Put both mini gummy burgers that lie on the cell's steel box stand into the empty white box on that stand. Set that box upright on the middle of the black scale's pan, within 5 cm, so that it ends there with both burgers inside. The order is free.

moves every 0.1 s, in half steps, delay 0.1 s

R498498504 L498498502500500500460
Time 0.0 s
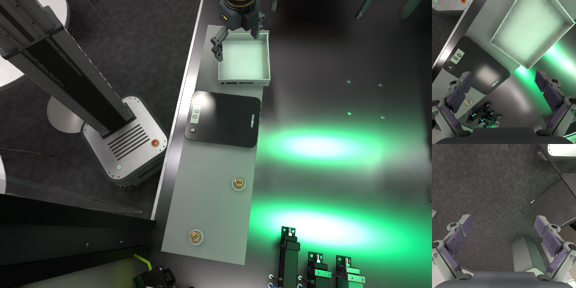C570 R306636221500600500581500559106e268552288 L508635365500600500581500559106e470572437

L500500502500498498460
L500504502498494496460
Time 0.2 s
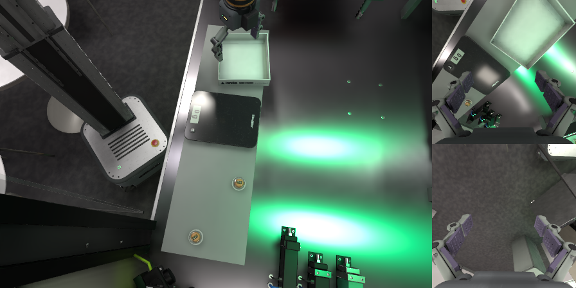C570 R306636221500600500581500559106e268552288 L508635365500600500581500559106e470572437

L500510502496486492500
L502516502492478490460
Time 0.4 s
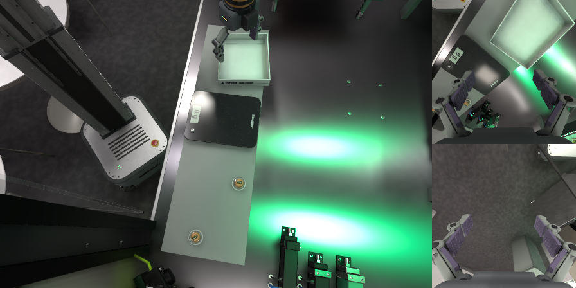C570 R306636221500600500581500559106e268553288 L509636365501600500579499561095e470572437

L502522502490472486460
L504526502490466484460
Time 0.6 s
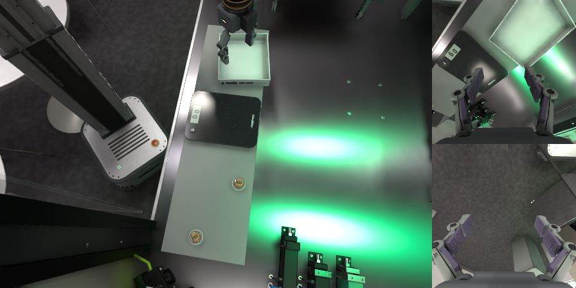C570 R306636221500600500581500559106e268553288 L509637365505600498575498566068e470570438

L504528502490464482468
L504528502490464480500
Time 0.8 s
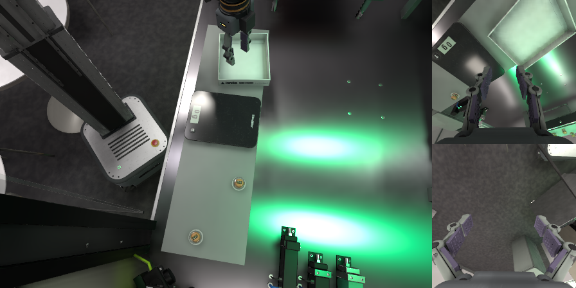C570 R306636221500600500581500559106e268553288 L509640365510599496567496574038e470568440

L504528500488464480500
L504528500488464480500
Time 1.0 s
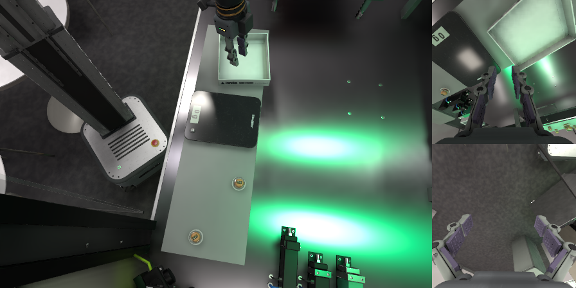C570 R306636221500600500581500559106e268553288 L510642365517598495558494581028e469568441

L504528502488464482500
L506528502490464480500
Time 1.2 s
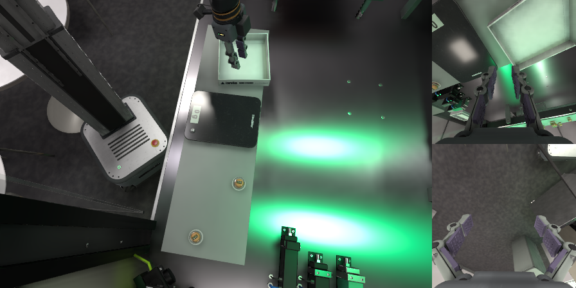C570 R306636221500600500581500559106e268553288 L510645365523597493549494587028e467570442

L506528502490464480500
L504528500490462480500
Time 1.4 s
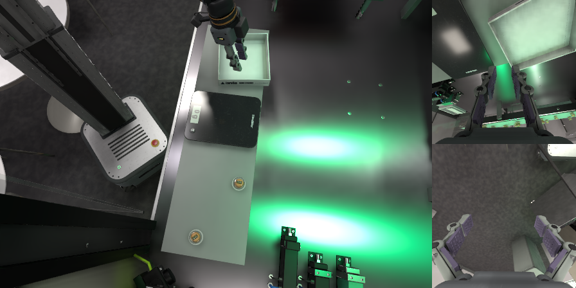C570 R306636221500600500581500559106e268553288 L511648365530595494538494592028e465573442

L504528502490464482500
L504528502490464482500
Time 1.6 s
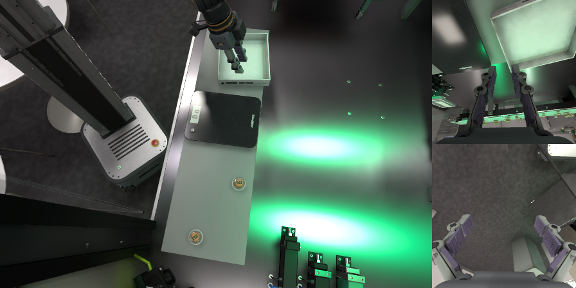C570 R306636221500600500581500559106e268553288 L511650365536593494527495596028e461580442

L504526504492468482500
L502522502492472484500
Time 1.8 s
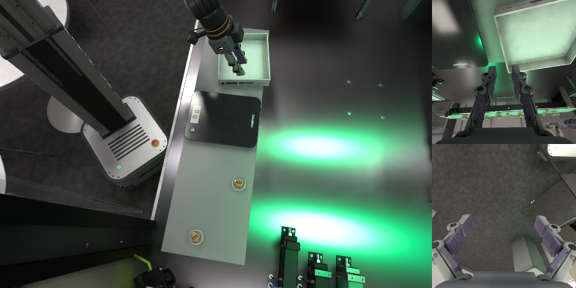C570 R306636221500600500581500559106e268553288 L512653365541591496516497599028e456586441

L502516502494480488500
L502510502496486492500
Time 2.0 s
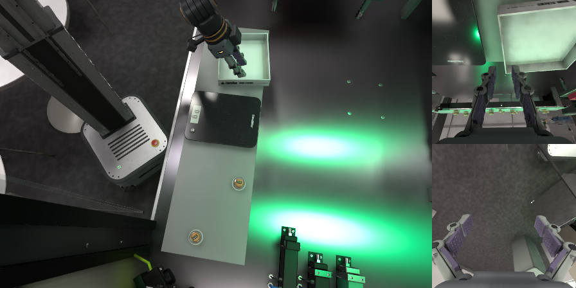C570 R306636221500600500581500559106e268553288 L512655365546589498508499600028e452591439

L502506502498490494500
L500502502
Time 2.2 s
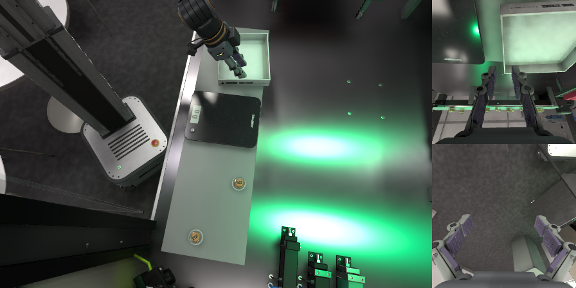C570 R306636221500600500581500559106e268553288 L512656365548588499504499600028e450594438

hold
hold
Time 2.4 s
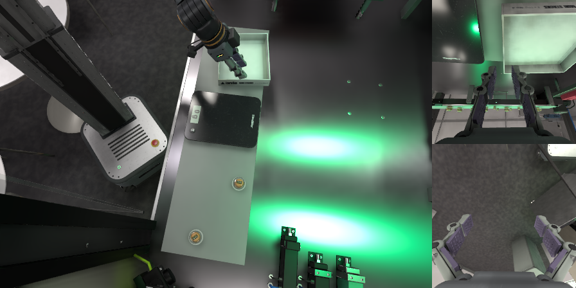C570 R306636221500600500581500559106e268553288 L512656365549587499502500600028e448595437

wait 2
L500498504
L500498506
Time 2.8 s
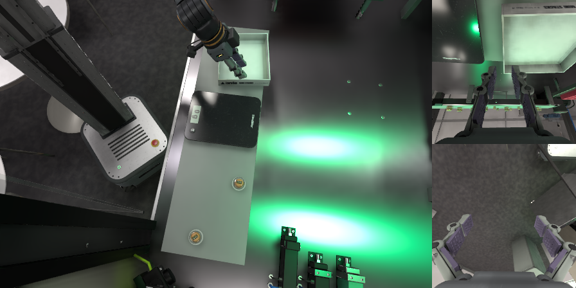C570 R306636221500600500581500559106e268553288 L512656365549587499502500600028e448595437

hold
hold
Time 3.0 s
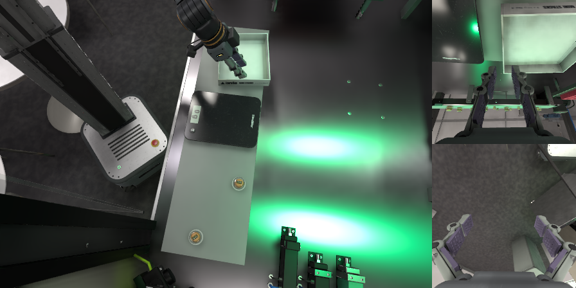C570 R306636221500600500581500559106e268553288 L512656365549587499502500600028e448595438

hold
L504508502
L506520500
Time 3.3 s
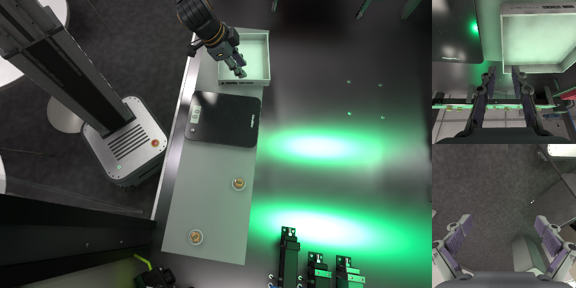C570 R306636221500600500581500559106e268553288 L512656365549587499502500600028e449595438

L510540500498500502500
L510552498
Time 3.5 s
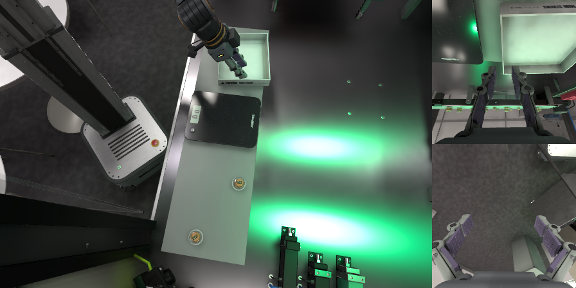C570 R306636221500600500581500559106e268553288 L513658365549587499502499600028e448596437

L508558500
L504554500
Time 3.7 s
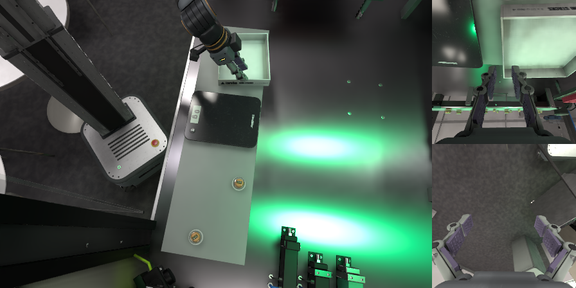C570 R306636221500600500581500559106e268553288 L514662365548588499502500600028e446598435

L500542502
L500530502
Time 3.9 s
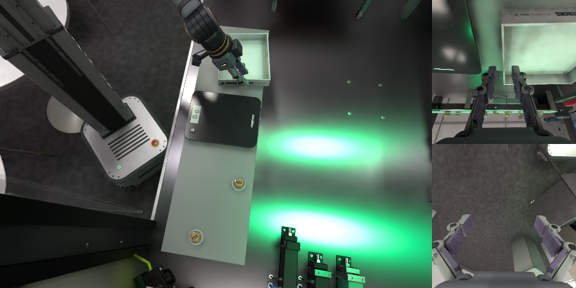C570 R306636221500600500581500559106e268553288 L514667365548588499502500600028e443601432

hold
L500506502
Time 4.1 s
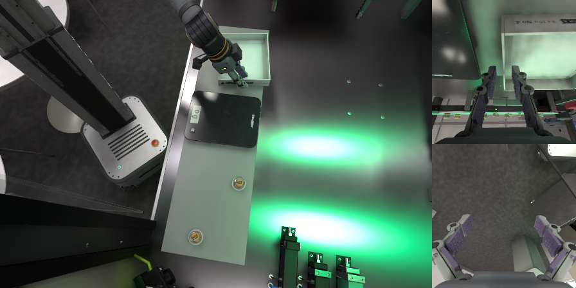C570 R306636221500600500581500559106e268553288 L514670365548588499502500600028e442603431

hold
L500500502500502500472
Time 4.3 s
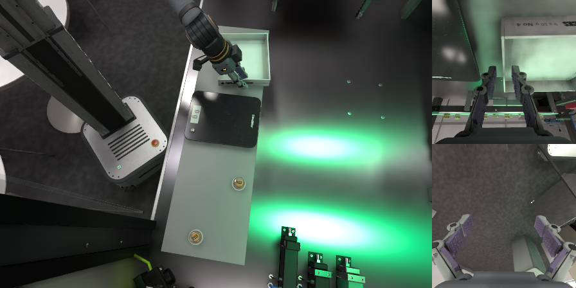C570 R306636221500600500581500559106e268553288 L514671365548588499502500600028e442603431

hold
hold
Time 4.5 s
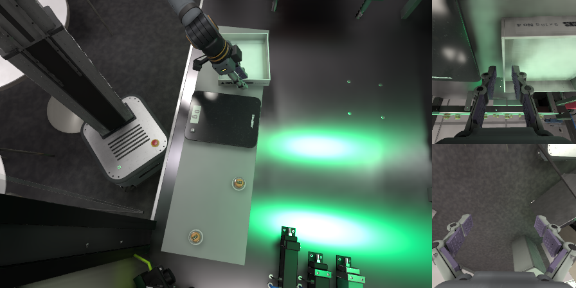C570 R306636221500600500581500559106e268553288 L514671365548588499503500600027e441603431

hold
hold
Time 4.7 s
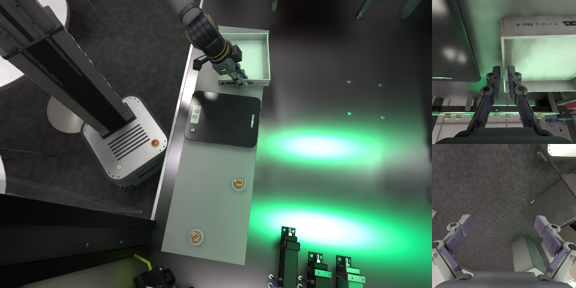C570 R306636221500600500581500559106e268553288 L514671365548588498503500600007e442603431

hold
L500496502
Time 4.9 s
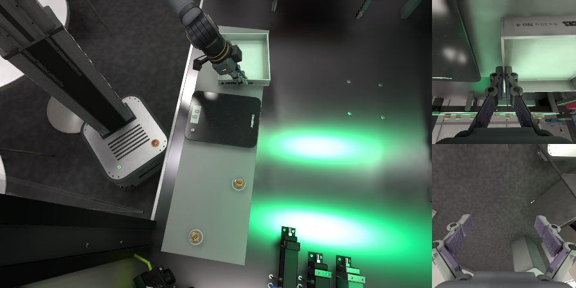C570 R306636221500600500581500559106e268553288 L514671365548588498503500600002e442603431

L500486502
L500472502
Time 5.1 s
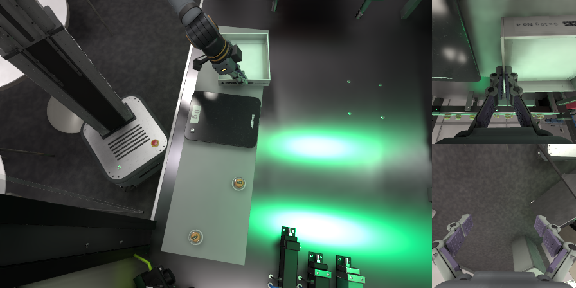C570 R306636221500600500581500559106e268553288 L514671365548588498503500600002e442603431

L500456502
L500448504
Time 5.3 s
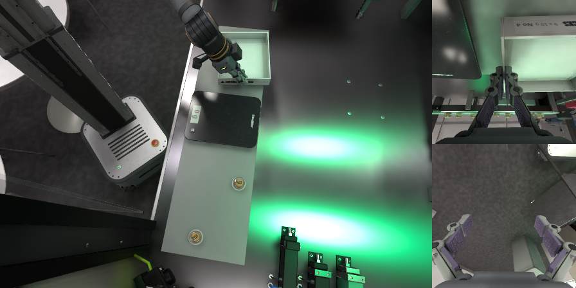C570 R306636221500600500581500559106e268553288 L514669365548588498503500600002e442602432

L498452502
L498462502
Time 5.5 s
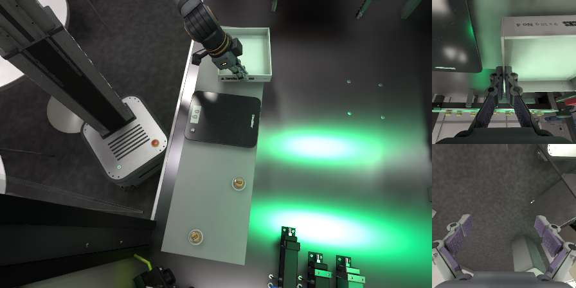C570 R306636221500600500581500559106e268553288 L514664365548588498503500600002e445600434

L500478502
hold
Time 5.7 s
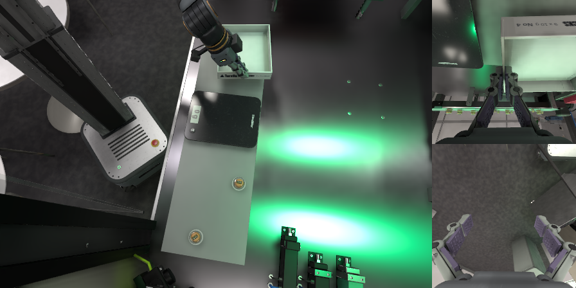C570 R306636221500600500581500559106e268553288 L514661365548588498503500600002e446598435

hold
hold
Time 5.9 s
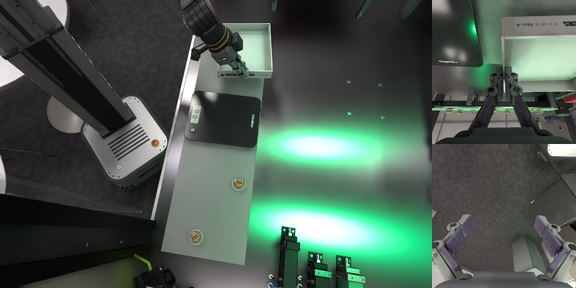C570 R306636221500600500581500559106e268553288 L514660365548588498503500600002e447597436

L494498486
L489498468500502500500
L479498436500506500500
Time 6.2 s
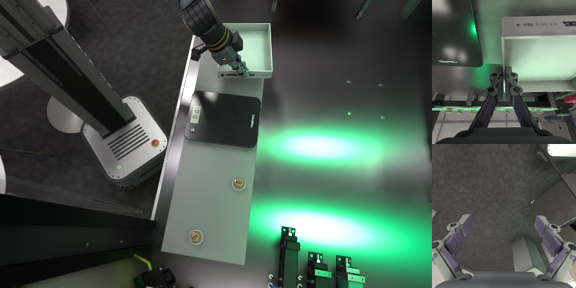C570 R306636221500600500581500559106e268553288 L514660364548588498503500600002e447598435

L470498411500510500500
L462498389500512500500
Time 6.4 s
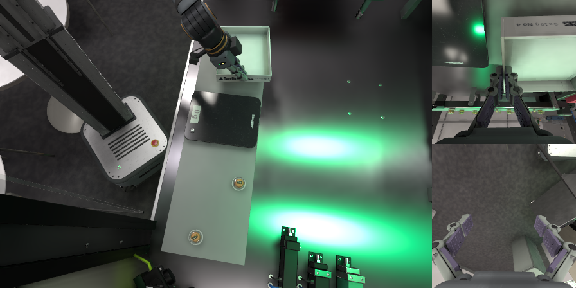C570 R306636221500600500581500559106e268553288 L513660360548588498504500600002e444602431

L459498377500514500500
L457498373500514500500
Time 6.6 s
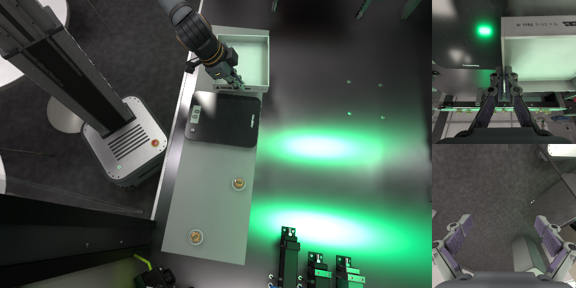C570 R306636221500600500581500559106e268553288 L510660351548588496508500600002e439608421

L457498373498514500500
L459498377498514498500
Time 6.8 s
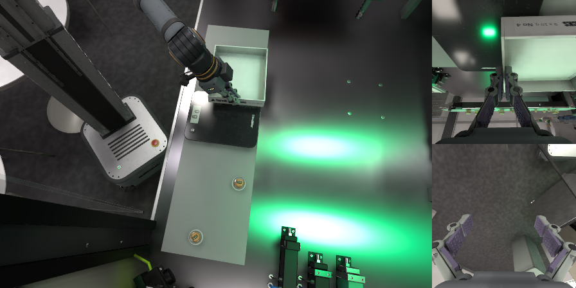C570 R306636221500600500581500559106e268553288 L506660339547588494512500599002e433613409

L461500381498514498500
L466510399498512500500
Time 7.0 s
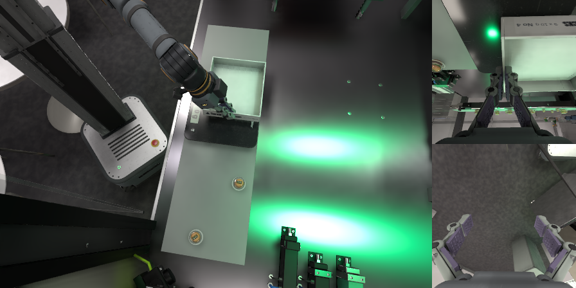C570 R306636221500600500581500559106e268552288 L502660328547588492516500599002e428615398

L474522419498508500500
L483532454
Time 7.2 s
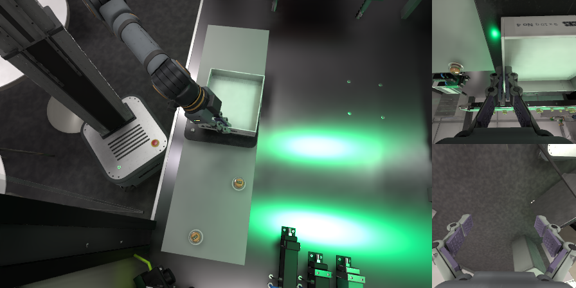C570 R306636221500600500581500559106e268552288 L499661318547588490520500598002e424615389

R500494506 L492532480498502500500
L498522500
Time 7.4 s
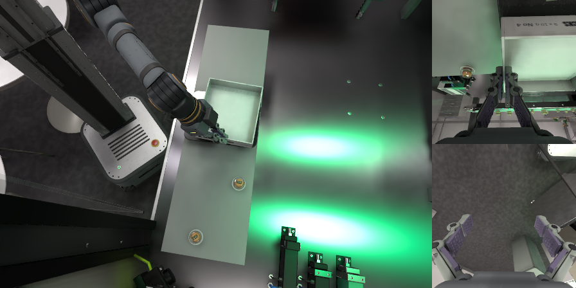C570 R306637221500600500581500559106e268552288 L497664312547588490522500598002e423614384

L502510506500502500522
L502502506
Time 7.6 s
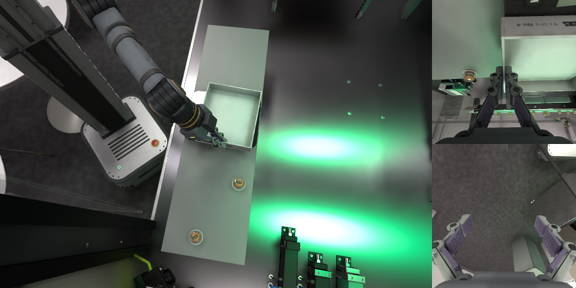C570 R306636221500600500581500559106e268552288 L497666311547588489522500598002e422614384

L502500504500500500500
hold
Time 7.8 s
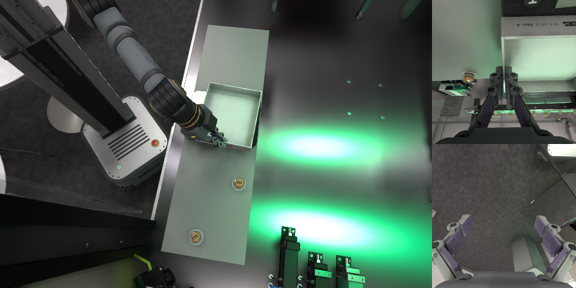C570 R306636221500600500581500559106e268552288 L497667311547588489523500597003e422614384

hold
hold
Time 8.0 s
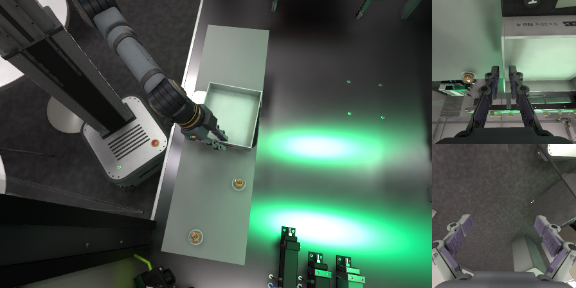C570 R306636221500600500581500559106e268552288 L497667311547588489522500597025e423614384

hold
hold
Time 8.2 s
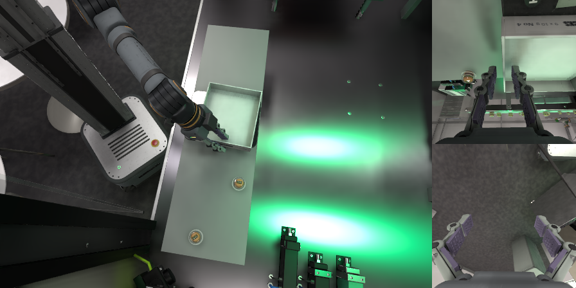C570 R306636221500600500581500559106e268552288 L497667311547588489522500598028e423614384

L500482502
L500464500
